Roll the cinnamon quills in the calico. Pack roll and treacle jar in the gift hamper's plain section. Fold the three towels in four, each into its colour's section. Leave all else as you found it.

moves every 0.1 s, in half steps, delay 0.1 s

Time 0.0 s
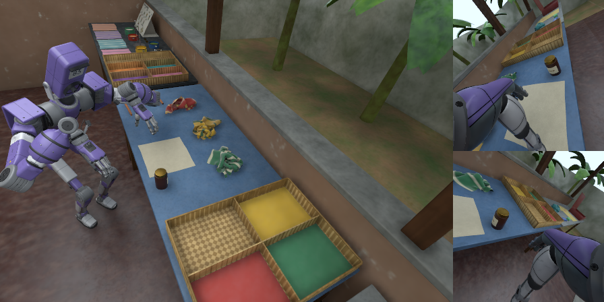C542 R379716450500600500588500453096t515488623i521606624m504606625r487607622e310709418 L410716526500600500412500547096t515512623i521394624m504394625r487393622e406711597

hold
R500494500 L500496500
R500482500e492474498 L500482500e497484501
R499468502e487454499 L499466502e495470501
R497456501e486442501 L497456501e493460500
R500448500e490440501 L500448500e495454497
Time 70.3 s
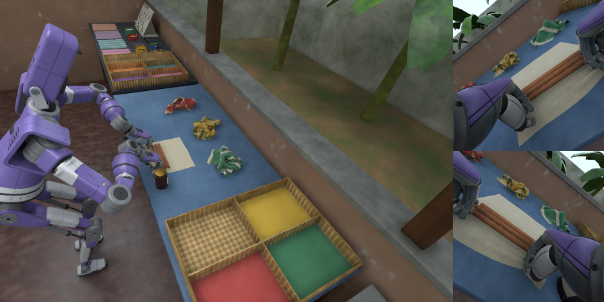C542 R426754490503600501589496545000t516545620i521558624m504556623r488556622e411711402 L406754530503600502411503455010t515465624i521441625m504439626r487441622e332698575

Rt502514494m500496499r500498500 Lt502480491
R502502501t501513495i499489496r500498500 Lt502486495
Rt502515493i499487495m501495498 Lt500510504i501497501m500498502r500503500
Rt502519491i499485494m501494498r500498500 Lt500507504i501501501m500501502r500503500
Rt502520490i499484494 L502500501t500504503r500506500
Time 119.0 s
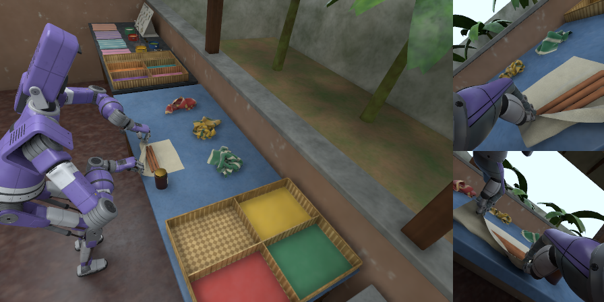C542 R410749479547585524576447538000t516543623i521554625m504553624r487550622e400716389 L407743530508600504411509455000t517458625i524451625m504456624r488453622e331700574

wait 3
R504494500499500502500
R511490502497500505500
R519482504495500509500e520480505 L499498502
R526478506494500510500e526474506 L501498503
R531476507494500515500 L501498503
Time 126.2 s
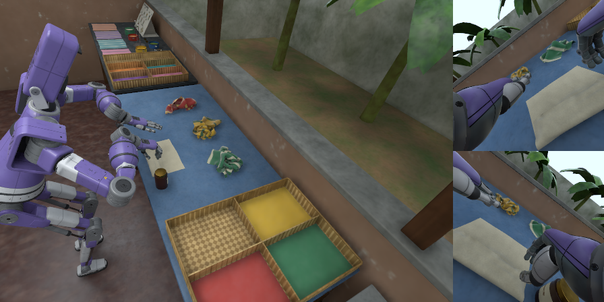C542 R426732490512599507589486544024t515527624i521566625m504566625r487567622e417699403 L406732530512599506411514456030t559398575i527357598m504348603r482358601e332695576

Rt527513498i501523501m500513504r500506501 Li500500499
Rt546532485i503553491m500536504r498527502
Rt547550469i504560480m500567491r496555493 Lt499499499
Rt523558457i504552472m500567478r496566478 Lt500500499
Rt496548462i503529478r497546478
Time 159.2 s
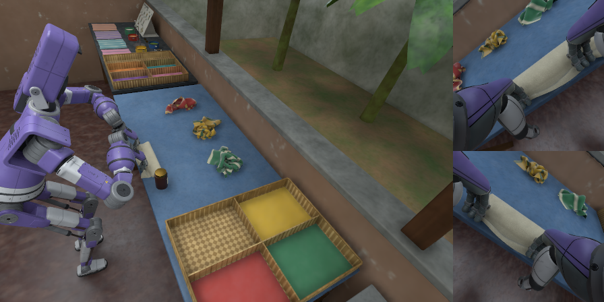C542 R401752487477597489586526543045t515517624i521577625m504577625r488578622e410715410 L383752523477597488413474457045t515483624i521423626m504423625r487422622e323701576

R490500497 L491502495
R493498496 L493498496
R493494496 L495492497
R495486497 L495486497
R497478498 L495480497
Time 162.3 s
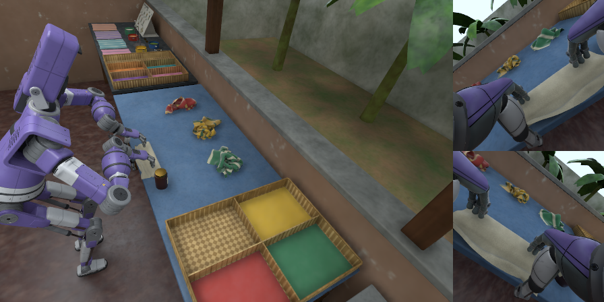C542 R413748486506600503589493545076t515501624i521592626m504592625r487593622e410711401 L394748523506600503411507456076t515499624i521408626m504408625r487407622e327704574

R500510500 L502512501
R500508500 L502508501
R500504500 L500504500
hold
hold
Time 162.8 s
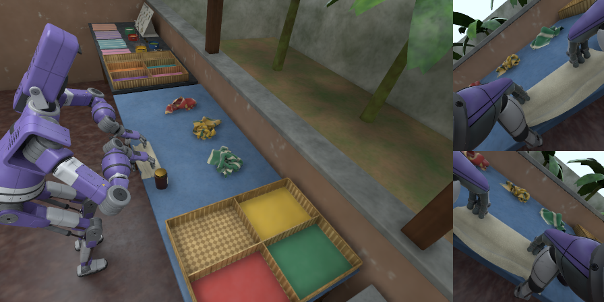C542 R413750486507600503589493545076t515501624i521592626m504593625r487593622e410712401 L395750523506600503411507456076t515499624i521408626m504407625r487407622e327705573

hold
R503502499 L502502501
R504502500 L504502500
R505502503 L506502501
R507504504 L508502502
R507504504 L507502504i499500499
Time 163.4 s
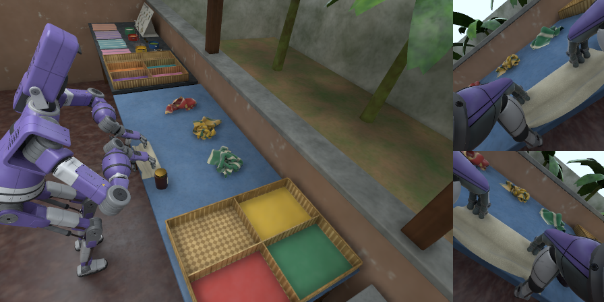C542 R414751487507600503589492545076t515501624i521592626m504593625r487593622e410711401 L396751523507600503411507456076t515499624i521408626m504407625r487407622e327705573

R509502505 L507502504
R510502506m500499500 L510500506
R511502504 L512500507
R513500505m500499500 L514500508
R514500508 L515500506i501500501
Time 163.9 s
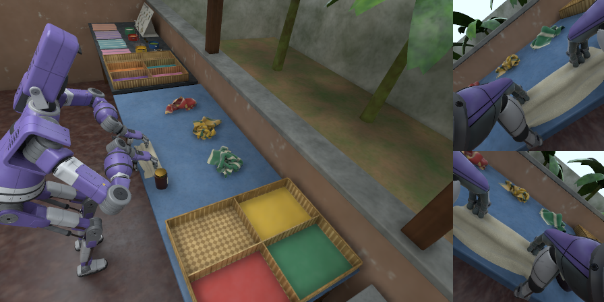C542 R417751488507600503589493545076t515501624i521592626m504592625r487593622e410711402 L398751525506600503411507456076t515499624i520408625m504407625r487407622e328705573

R514500508 L517500507e508490502
R517500507m500501500 L514500508
R517500507 L514500508
R514500508 L515500506
R514500508 L515500506
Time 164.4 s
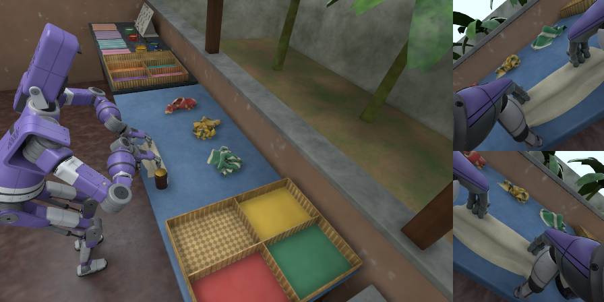C542 R420751490506600503589493545076t515501624i521592626m504592625r487593622e411710403 L402751526506600503411507456076t515499624i521408626m504407625r487407622e329703573

R514500508 L514500508i499499499
R512500507 L512500507
R511500504 L511500504
R511500504i500500499 L510500503
R510500503 L507500504
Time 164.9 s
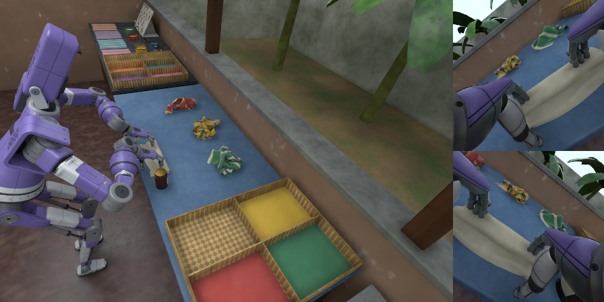C542 R424751492506600503589493545076t515501624i521592625m504592625r487593622e412710404 L405751528506600503411507456076t515499624i521408625m504407625r487407622e330703573

R505500503 L505500503
R503500502i500500501 L503500502
hold
L502500501
hold
hold
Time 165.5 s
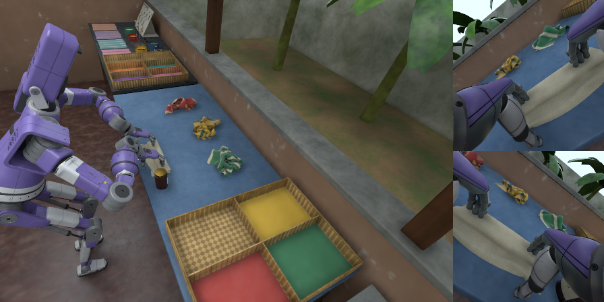C542 R425751492506600503589493545076t515501624i521592626m504593625r487593622e412710404 L406751529506600503411507456076t515499624i521408625m504407625r487407622e330703573

Ri500501499
R500496500 L500496500
R500488500e508490502 L500490500
R501478503 L499482502
R501468503 L496474502
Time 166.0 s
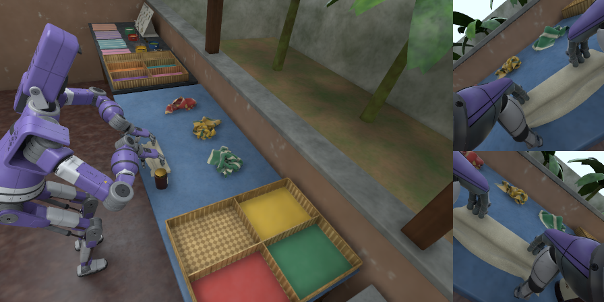C542 R425749492506600503589493545076t515501624i521592625m504593625r487593622e412709405 L406749529506600503411507456076t515499624i521407625m504407625r487407622e331702573

R501466503 L496468502
R498470503 L497468505
R499478506t500498500i500502500m500502500r500502500 L497468510
R500486507 L492470518499502502500e488472516
R503492511499500502500t500497500i500503500m500504500r500504500 L487470530499506502500
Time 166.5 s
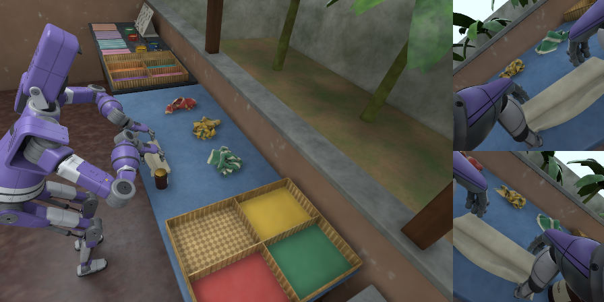C542 R424742493506600503589493545078t515500624i521593625m504593625r487594622e414707406 L405741530506600503411507456076t515499624i521407625m504407625r487407622e330699575

R503494515 L482470543499512502500
R501496519499500502500t500497500i500504500m500504500r500504500 L478470554498514503500
R500496523499500502500 L474470561500516504500
R501496526499500502500t500496500i500504500m500504500r500504500 L472470564500516504500
R501494526499500502500 L470472563497516505500
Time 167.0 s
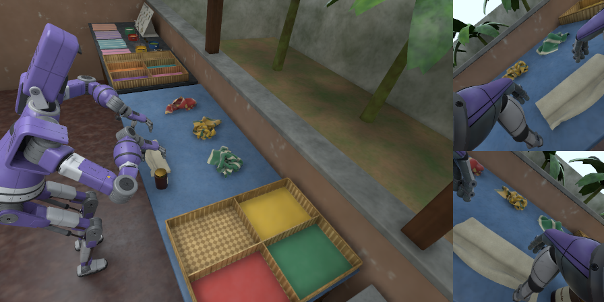C542 R425740499504600502589495545088t515495624i521599625m504599625r487599622e416707413 L399732545503600502405504468076t515499624i520407625m504407625r487407622e314687583

R501496526498500503500t500496500i500501501m500504500r500504500 L473474563497516505500
R501496526i500502501m500502500 L477478556498514503500
R501498526499500502500t500497499i500503500m500503500r500503500e505494526 L482484543499510502500
R501500526499500502500i500503499 L487490530499508502500
R501502526m500502500 L492494518
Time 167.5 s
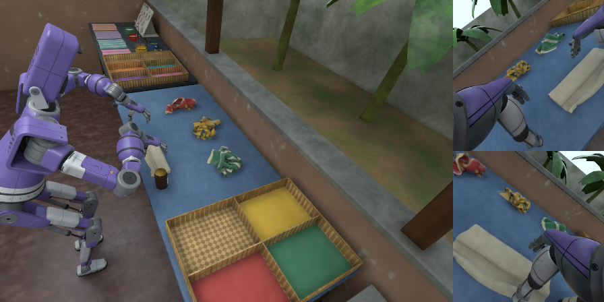C542 R425739506502600501589498545096t515491624i521603625m504603625r487604622e417706421 L393727558501600500402501479076t515499624i520407625m504407625r487407622e300680585

R503508527499500502500
R502514529501500503500
R502518529
R501520526499500502500
R502516520 L500500500
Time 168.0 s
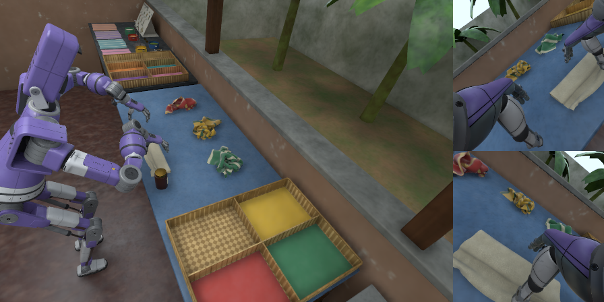C542 R425743512500600500589499545096t515490623i521601626m504604625r487604622e416707426 L392727559500600500402500480076t515499624i520407625m504407625r487407622e299680585

R500510512
R500504504
hold
R500500500
hold
R500504500t500502501i500501500m500498500r500498500
R500508500
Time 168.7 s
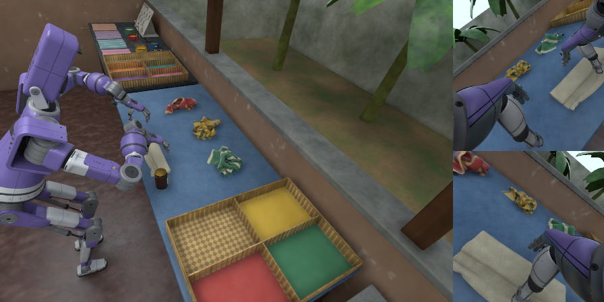C542 R426745515500600500589500545096t515490623i521602626m504604625r487604622e415708429 L392727559500600500402500480076t515499624i520407625m504407625r487407622e299680585

R501516503t500504501i500499500m500499500r500496500
R501522503t500508501i500499500m500499500
R501528503t500502500i500499500m500498500r500499500
R501528503m500499500r500498500
R501526503t500503501i500496501m500497501r500495500
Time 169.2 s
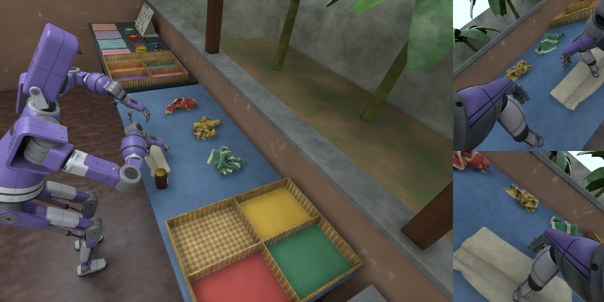C542 R426751515500600500589500545090t515495625i521601626m504601625r487600622e413711429 L392727559500600500402500480076t515499624i520407625m504407625r487407622e299680585

R501518503t500502500i500498500m500498500r500499500
R502512501t500503500i500496500m500495500r500497500
hold
Ri500501500m500499500r500496500
Rt500507500i500498500m500498500r500496500
Rt500504500i500497500m500495500
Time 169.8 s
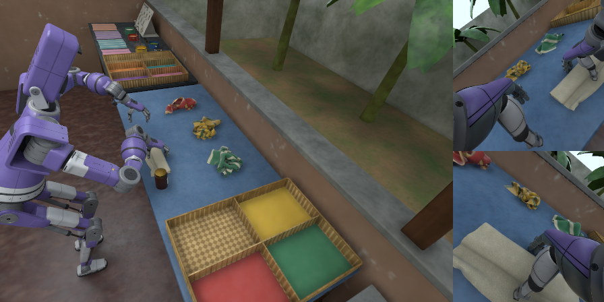C542 R426753516500600500589500545084t515498625i521598626m504597625r487595622e413712429 L392727559500600500402500480076t515499624i520407625m504407625r487407622e299680585

Rt500504500r500496500
Rt500503500i500497500m500495500r500496500
Ri500497500m500495500r500496500
Rt500503500i500497500m500495500r500496500
Rt500503500i500497500m500495500r500496500
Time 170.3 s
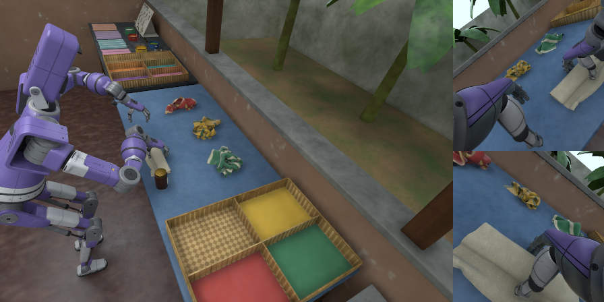C542 R426753516500600500589500545070t515505625i521592626m504589625r487589622e413712429 L392727559500600500402500480076t515499624i520407625m504407625r487407622e299680585

Rt500503500i500497500m500495500r500496500
Rt500503500i500497500m500495500r500496500
Rt500503500i500497500m500495500r500495500
Rt500503500i500497500m500495500r500495500
Rt500503500i500497500m500495500r500495500
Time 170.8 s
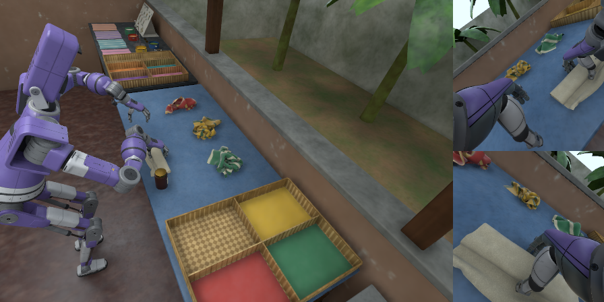C542 R426753516500600500589500545061t515508625i521588626m504583625r488583622e413712429 L392727559500600500402500480076t515499624i520407625m504407625r487407622e299680585

Rt500503500i500497500m500495500r500495500
Rt500503500i500497500m500495500r500495500
Rt500504500i500497500m500495500r500494500
Ri500496500m500495500r500494500
Ri500496500m500494500r500494499
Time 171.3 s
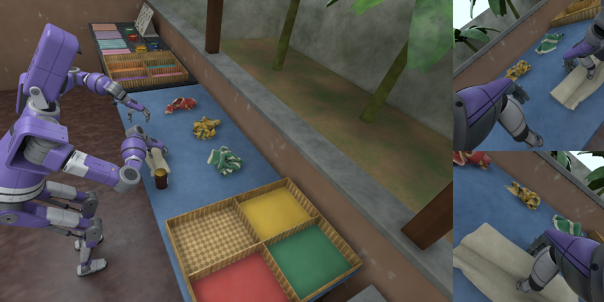C542 R426753516500600500589500545053t515511625i521583626m504577626r488576622e413712429 L392727559500600500402500480076t515499624i520407625m504407625r487407622e299680585

Rt500500499i500496500r500499499
Ri500495499m500498499
Ri500495500r500501500
Ri500495500
Ri500495500
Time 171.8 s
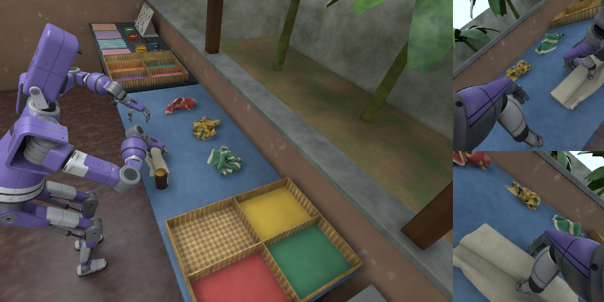C542 R426753516500600500589500545051t515509624i521576625m504575626r487574621e413712429 L392727559500600500402500480076t515499624i520407625m504407625r487407622e299680585

Ri500494500
Ri500494500
Ri500494500
Ri500492499
R500498500t500504501i500496499
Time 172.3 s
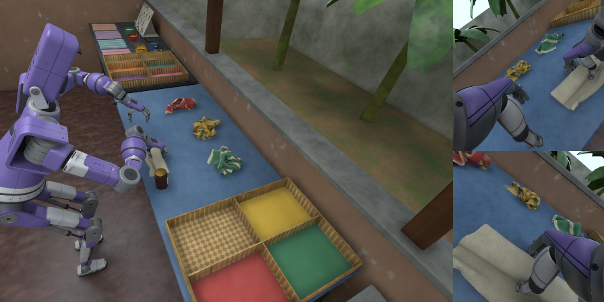C542 R426753516500600500589500545050t515508624i521573626m504574625r487574622e413712429 L392727559500600500402500480076t515499624i520407625m504407625r487407622e299680585

R500496500t500510501i500494499m500498500r500499500e506492501
R502492501t501516499i500492498m500497499
R503488502t501518499i500490498m500497499r500498500
R503486502m500497499
R503484502
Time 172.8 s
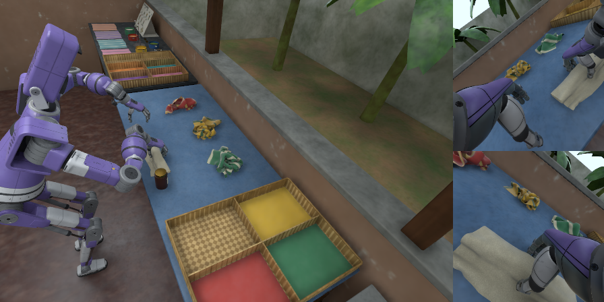C542 R426751516500600500589500545047t515510624i521572626m504573625r487573622e414710429 L392727559500600500402500480076t515499624i520407625m504407625r487407622e299680585

R503484502t501516498i499490498m500496499r500498500
R503484502i499489498
R507480504
R509478505t501509499i500493499m500495500r500498500
R512476507t500506499i500495499m500495500
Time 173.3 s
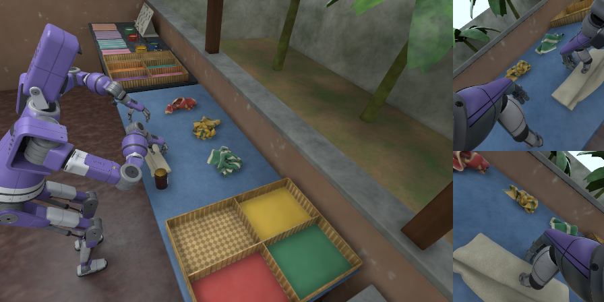C542 R427747516500600500589500545025t516525623i521562624m504569624r487570622e415709430 L392727559500600500402500480076t515499624i520407625m504407625r487407622e299680585

R516476509t499499502i500500502m500498502r500495500
R519474511t499499502i500500502m500497501r500495500
R519474511t499499502i500500502m500497501r500495500
R517476510t500504500i500495500m500495500r500495500
R514478508t500506500i500494500m500495500r500495500
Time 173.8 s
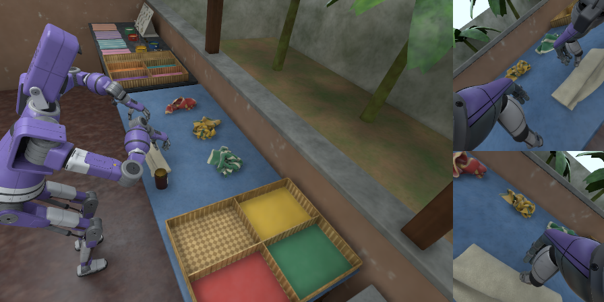C542 R431741519500600500589500545019t515527624i521559626m504564625r487565622e416705433 L392727559500600500402500480076t515499624i520407625m504407625r487407622e299680585

R510484506t500506500i500493500m500495500r500495500
R507490504t500505500i500494500m500495500r500495500
Rt500505500m500495500r500495500
Rt500505500m500494500r500495500
Rt500505500m500494500r500495500
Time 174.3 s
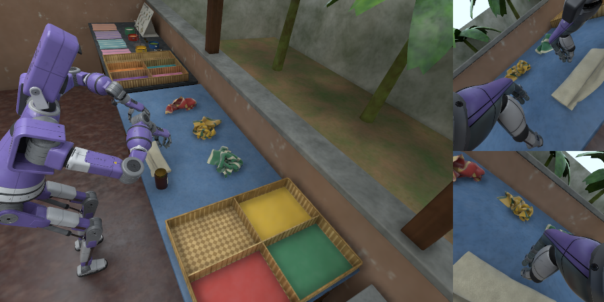C542 R434737520500600500589500545004t515535624i521551626m504556626r487557622e417703435 L392727559500600500402500480076t515499624i520407625m504407625r487407622e299680585

Rt500505500r500495500
R498500499t500499500i500507500m500504500r500503500
R493500496t500493500i500511501m500511500r500507499
R484502491501500498500t500500499i500503500m500503500r500503500
R471506486502498497500t500496500i500505500m500505500r500505500e500504484
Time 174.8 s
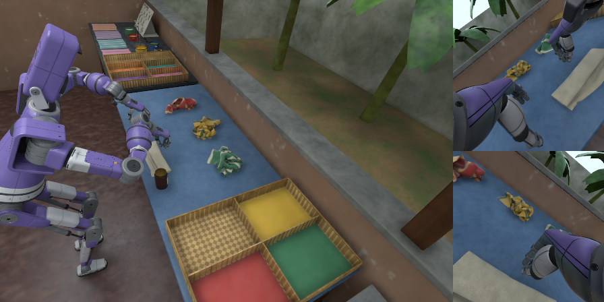C542 R433737520500600500589500545007t515535625i521558626m504558626r487557621e417704434 L392727559500600500402500480076t515499624i520407625m504407625r487407622e299680585

R460508481502496497500t500499500m500501500
R453508477502496497500t500492500i500508499m500508499r500509500
R450510475502498497500t500498500i500502500m500502500r500502500
R450510475502498497500t500494500i500506500m500506500r500506500
R453512477502498497500t500498500i500502500m500502500r500502500
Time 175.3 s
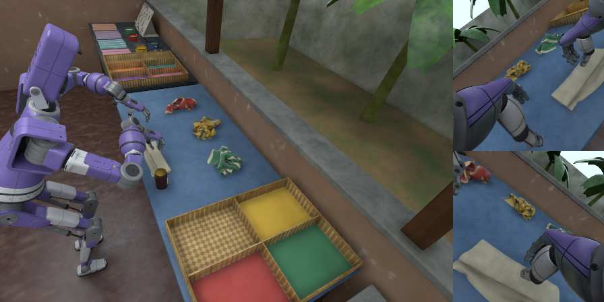C542 R423739515504600502588496547016t515531624i521563625m504563625r487564622e416707429 L392727559500600500402500480076t515499624i520407625m504407625r487407622e299680585

R464514482502498497500t500492500i500508500m500508500r500508500
R473514487501498498500t500488500i500511500m500511500r500511500
R483514493t500484500i500516500m500514500r500511500e499502495
R490518497t500482500i500517500m500516500r500513501
R494520499t500482500i500518500m500517500r500515501
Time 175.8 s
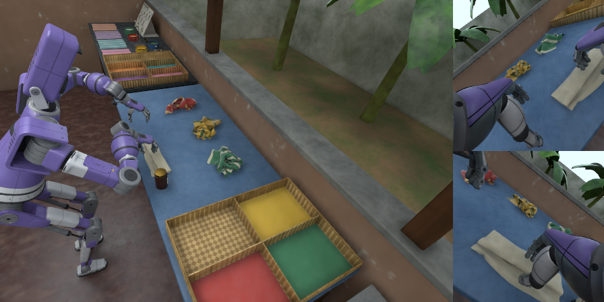C542 R414742511506600504587493548040t515519625i521575626m504575625r487575622e414710426 L392727559500600500402500480076t515499624i520407625m504407625r487407622e299680585

R494522499m500513500r500515500
R495522497
R495522497
R497522498
R498518499
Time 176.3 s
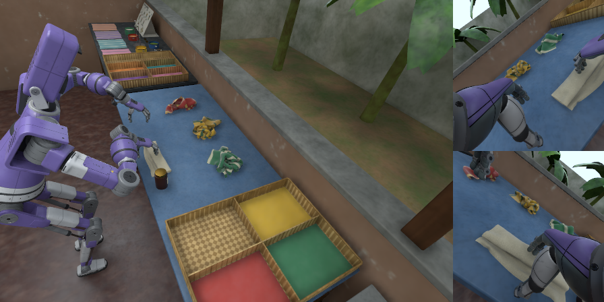C542 R413749510506600504587493548076t515501625i521593626m504592625r487593622e412713425 L392727559500600500402500480076t515499624i520407625m504407625r487407622e299680585

R498512499
R498508499
R498504499
R497502498
R494502499
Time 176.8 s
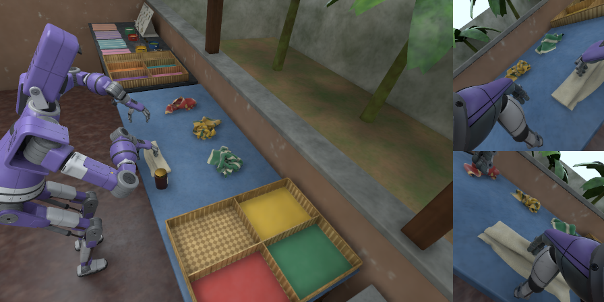C542 R412751510506600504587493548076t515501625i521593626m504592625r487593622e412714424 L392727559500600500402500480076t515499624i520407625m504407625r487407622e299680585

R490502497
R487500495499500497500i500499500
R486502492
R484502491501502498500i501499499
R484502491
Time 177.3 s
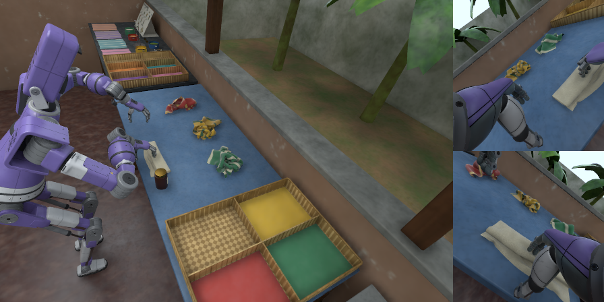C542 R410751509508600504587491548077t515501625i521593626m504593625r487593622e411715424 L392727559500600500402500480076t515499624i520407625m504407625r487407622e299680585

R482502492i501499500
R480504491500502500500i500499500m500498500e498502499
R478504490501502498500i499500501
R478502490
R478502490501502498500m501497500
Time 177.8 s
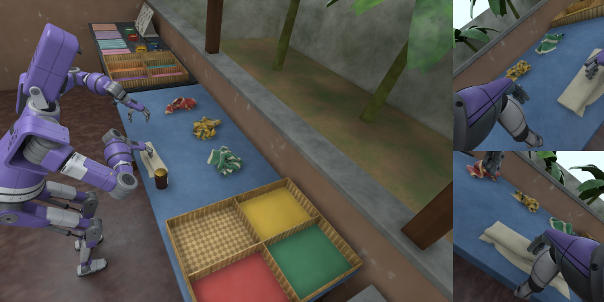C542 R405751506509599505588490547077t515501625i521592625m504594625r487593622e410716424 L392727559500600500402500480076t515499624i520407625m504407625r487407622e299680585

R478502490
R480504491i500499500
R480504491500500500500
R480504491501502498500
R482504492i500498500m500497501
